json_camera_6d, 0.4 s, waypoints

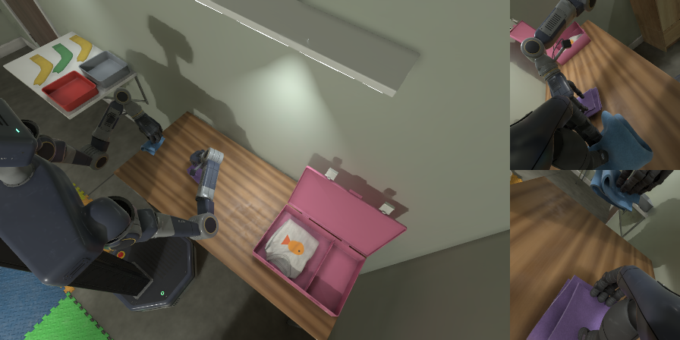R -282 -12 1275, -6 49 87, -74 -60 29, 47, tips 15 16 124, 21 78 125, 4 77 125, -12 77 122, -28 80 109. L -485 -138 1194, -6 49 87, -81 -54 25, 9, tips 14 -27 125, 17 -50 125, 3 -51 127, -12 -48 122, -28 -49 109. Base. Camera 1161, 6 -49 -87
{"right": {"position": [-0.282, -0.012, 1.275], "rotation": [-0.667, 0.630, -0.397, -0.743, -0.603, 0.291], "gripper": 0.047, "thumb": [0.015, 0.016, 0.124], "index": [0.021, 0.078, 0.125], "middle": [0.004, 0.077, 0.125], "ring": [-0.012, 0.077, 0.122], "little": [-0.028, 0.080, 0.109]}, "left": {"position": [-0.485, -0.138, 1.194], "rotation": [-0.589, 0.686, -0.428, -0.806, -0.537, 0.250], "gripper": 0.009, "thumb": [0.014, -0.027, 0.125], "index": [0.017, -0.050, 0.125], "middle": [0.003, -0.051, 0.127], "ring": [-0.012, -0.048, 0.122], "little": [-0.028, -0.049, 0.109]}, "base": [0.000, 0.000, 0.000]}

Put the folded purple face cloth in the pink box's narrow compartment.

{"right": {"position": [-0.283, -0.001, 1.294], "rotation": [-0.666, 0.631, -0.398, -0.744, -0.602, 0.291], "gripper": 0.046, "thumb": [0.015, 0.016, 0.124], "index": [0.021, 0.078, 0.125], "middle": [0.004, 0.077, 0.125], "ring": [-0.012, 0.077, 0.122], "little": [-0.028, 0.079, 0.109]}, "left": {"position": [-0.485, -0.138, 1.195], "rotation": [-0.588, 0.687, -0.427, -0.807, -0.538, 0.245], "gripper": 0.000, "thumb": [0.017, -0.055, 0.116], "index": [0.020, -0.037, 0.120], "middle": [0.004, -0.041, 0.122], "ring": [-0.012, -0.047, 0.121], "little": [-0.028, -0.050, 0.109]}, "base": [0.000, 0.000, 0.000]}
